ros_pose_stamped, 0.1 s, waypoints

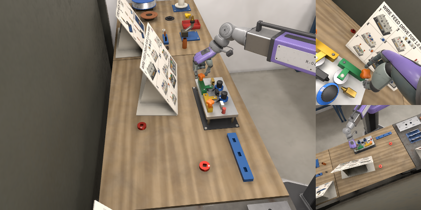R 449 -485 119, 0 0 -100, 99 -13 0, 15, tips 7 22 122, 24 69 123, 7 35 80, -8 31 74, -17 32 64. Base. Camera 822 462 834, -12 -74 -67, -98 21 -5
pose: {position: {x: 0.4487, y: -0.4853, z: 0.1187}, orientation: {x: -0.752, y: -0.659, z: 0.002, w: 0.000}}
gripper: {position: 0.0151}
thumb: {thumb_x: 0.0067, thumb_y: 0.0220, thumb_z: 0.1225}
index: {index_x: 0.0236, index_y: 0.0691, index_z: 0.1231}
middle: {middle_x: 0.0067, middle_y: 0.0350, middle_z: 0.0801}
ring: {ring_x: -0.0084, ring_y: 0.0308, ring_z: 0.0742}
little: {little_x: -0.0175, little_y: 0.0319, little_z: 0.0641}
base: {forward: 0.0000, left: 0.0000, turn_left: 0.000}

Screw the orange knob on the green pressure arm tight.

pose: {position: {x: 0.4490, y: -0.4855, z: 0.1187}, orientation: {x: -0.752, y: -0.659, z: 0.002, w: 0.000}}
gripper: {position: 0.0000}
thumb: {thumb_x: -0.0003, thumb_y: 0.0342, thumb_z: 0.1215}
index: {index_x: 0.0308, index_y: 0.0578, index_z: 0.1217}
middle: {middle_x: 0.0067, middle_y: 0.0340, middle_z: 0.0793}
ring: {ring_x: -0.0084, ring_y: 0.0309, ring_z: 0.0742}
little: {little_x: -0.0174, little_y: 0.0319, little_z: 0.0643}
base: {forward: 0.0001, left: -0.0005, turn_left: 0.000}
